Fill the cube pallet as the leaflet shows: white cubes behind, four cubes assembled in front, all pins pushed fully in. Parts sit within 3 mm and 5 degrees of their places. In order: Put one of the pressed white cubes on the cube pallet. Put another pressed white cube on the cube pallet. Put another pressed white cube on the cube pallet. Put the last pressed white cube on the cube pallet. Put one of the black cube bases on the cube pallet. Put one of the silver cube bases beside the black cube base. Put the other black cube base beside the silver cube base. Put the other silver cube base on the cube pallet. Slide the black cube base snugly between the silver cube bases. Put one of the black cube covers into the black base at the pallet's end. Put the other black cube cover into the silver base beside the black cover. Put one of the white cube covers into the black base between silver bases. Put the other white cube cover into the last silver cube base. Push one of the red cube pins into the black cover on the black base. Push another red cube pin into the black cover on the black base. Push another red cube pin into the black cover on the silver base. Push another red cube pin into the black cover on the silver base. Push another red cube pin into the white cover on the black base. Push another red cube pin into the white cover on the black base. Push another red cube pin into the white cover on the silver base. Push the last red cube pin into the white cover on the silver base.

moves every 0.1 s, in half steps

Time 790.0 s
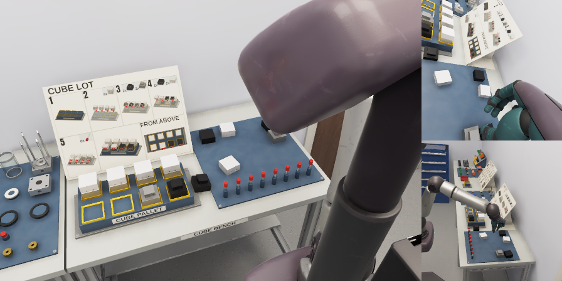C541 R554647470500600500406500535020t515529625i523564625m506564625r490540566l479540559e571574379

hold
hold
R499498497
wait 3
R480508486496514495500t500499500i500502500m500502500
R459516474492528491500t500496500i500505500m500505500
R435524460488540484500
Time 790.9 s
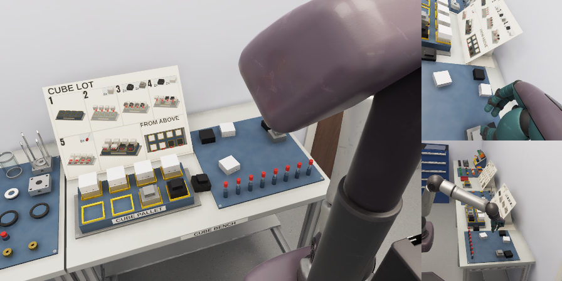C541 R553648469501600498408502539022t515528625i523565625m506565625r490540566l479540559e568573377

R423530453488548481500t500495500i500505500m500505500
R414534448488554481500t500496500
R409538442489556482500t500495500i500504500m500504500
R403540439493554484500t500495500i500504500m500504500
R401542436498552487500t500496500i500504500m500505500
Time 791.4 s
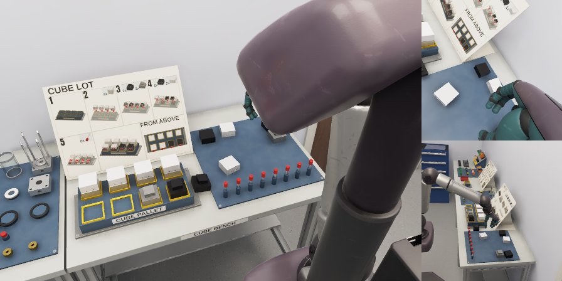C541 R532657456512598484435520573037t515521625i523573625m506573625r490540566l479540559e557568365

R399542435501546494500t500495500i500505500m500505500
R400542433507542500500t500496500i500505500m500504500
R401542431510536506500t500494500i500506500m500505500
R402542429514530512500m500504500
R404542430516524521500t500494500i500505500m500506500
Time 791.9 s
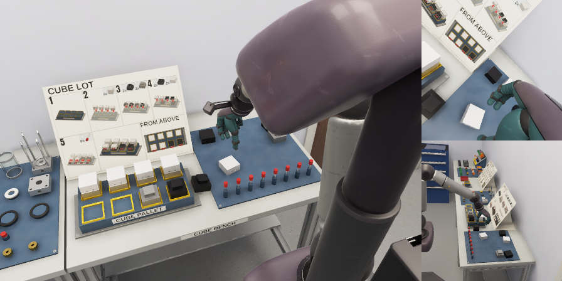C541 R509667441507599486461516591052t515513625i524581625m506580625r490540566l479540559e551566356

R407542433518520524500i500504500
R419542440515516525500t500495500i500505500m500505500
R434546450512510523500i500503500
R459548467507506516500
R478548483
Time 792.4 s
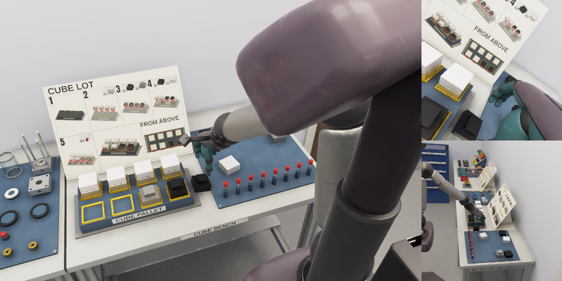C541 R491677430490599497470500595064t515507625i524586625m506587625r490540566l479540559e543566352

R492532493
hold
R504502498
hold
hold
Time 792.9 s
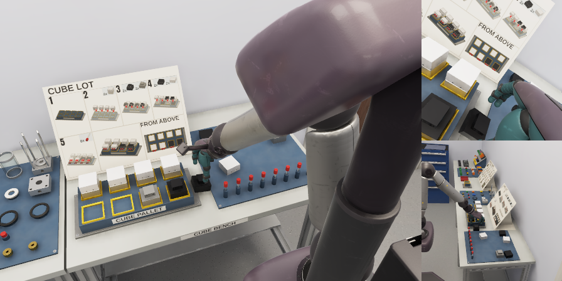C541 R490682429489599498470499595064t515507625i524586625m506587625r490540566l479540559e539567352

hold
R502514501496498507500
R500530500495498513500
R502546501495498513500
R500550500
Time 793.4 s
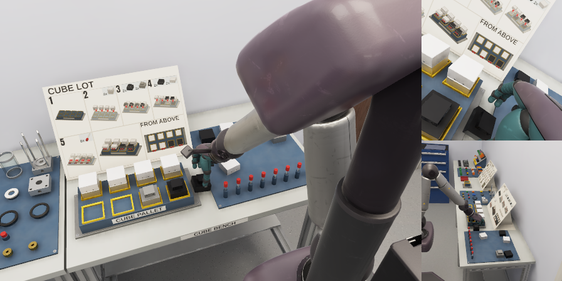C541 R489687429483598495469500595064t515507625i524586625m506587625r490540566l479540559e539568358

R501550498
R503542499
R503526499
R503512499
hold
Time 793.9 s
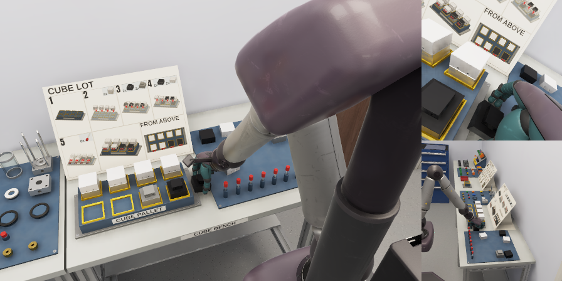C541 R489695429482598494469500595064t515507625i524586625m506587625r490540566l479540559e533571363

Rt500505500i500495500m500494500
Rt500511500i500488500m500488500
Rt500511500i500488500m500488500
Rt500510500i500494500m500495500
Rt500503499m500498499
Rt501515497i499492499m500493498r500500498l500500498
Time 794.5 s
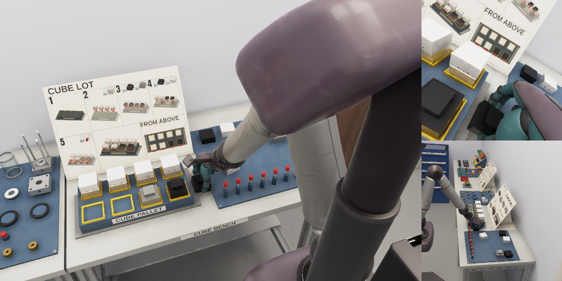C541 R489695429483598494469500595047t515515625i524577626m506577625r490540566l479540559e533571363

Rt502527494i499486497m500487496r500500497
Rt503531492i499484496m500485495l501500497
Rt503532491i498482496m499483495r500500497
Rr500500497l501501498
Rl500500498
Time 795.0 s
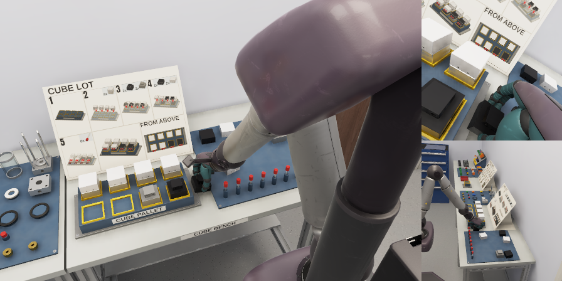C541 R489695429483598494469500595044t515516624i523575625m506575625r491540561l479540555e533571363

Rr500500497l500500498
hold
Rr500501497l500501498
R503494499
R503472499
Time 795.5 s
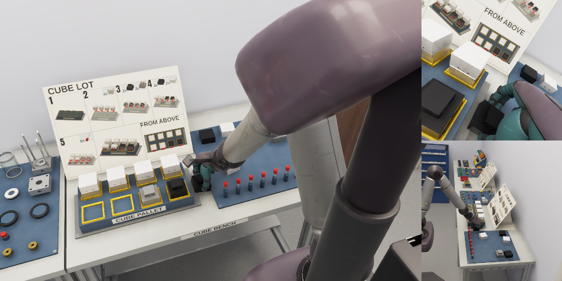C541 R489695429483598494469500595044t515516624i523575625m506575625r491541558l479541553e533571363

R503446499r499501499l500501498
R501420498
R498406496
R487400490t502532491r500501499
R472402484
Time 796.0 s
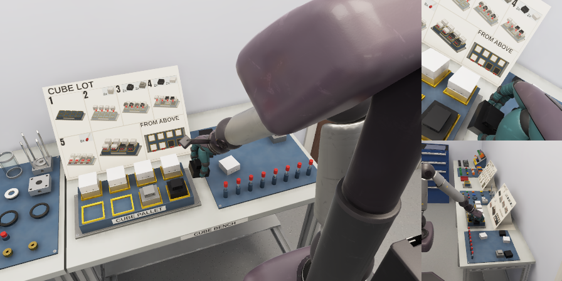C541 R488678428482598495469500595044t515516624i523575625m506575625r490542556l478542551e546566355

R449416473499500497500
R424434463501500494500
R406460455503500490500
R396484449504500489500
R389500448504500489500
